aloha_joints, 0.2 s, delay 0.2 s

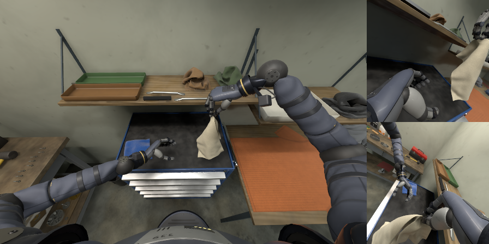R joints 58 46 -41 112 94 -77 -21, 479 -117 1302, 4 15 -99, 24 96 15, 0, tips 14 38 126, 21 50 125, 4 50 126, -13 46 122, -28 49 110. L joints 23 54 -66 114 144 6 -33, 427 53 1093, 0 -89 -46, -99 8 -14, 63, tips 15 -8 124, 21 -86 125, 4 -86 125, -12 -86 121, -27 -88 109. Torso joints 940. Base. Head 0 49. Camera 128 0 1649, 66 0 -75, 0 -100 0
[0.397, 0.949, -1.155, 1.984, 2.516, 0.099, -0.580, 0.66, 0.015, -0.008, 0.124, 0.021, -0.086, 0.125, 0.004, -0.086, 0.125, -0.012, -0.086, 0.121, -0.027, -0.088, 0.109, 1.017, 0.800, -0.716, 1.946, 1.636, -1.349, -0.362, 0.00, 0.014, 0.038, 0.126, 0.021, 0.050, 0.125, 0.004, 0.050, 0.126, -0.013, 0.046, 0.122, -0.028, 0.049, 0.110, 0.940, 0.000, 0.000, 0.000, 0.001, 0.849]

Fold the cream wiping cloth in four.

[0.425, 0.930, -1.222, 1.991, 2.534, 0.169, -0.461, 0.66, 0.015, -0.008, 0.124, 0.021, -0.086, 0.125, 0.004, -0.086, 0.125, -0.012, -0.085, 0.121, -0.027, -0.088, 0.109, 1.036, 0.760, -0.721, 1.873, 1.707, -1.404, -0.487, 0.00, 0.018, 0.065, 0.115, 0.020, 0.037, 0.120, 0.005, 0.043, 0.123, -0.013, 0.046, 0.122, -0.028, 0.050, 0.110, 0.940, 0.000, 0.000, 0.000, 0.001, 0.848]
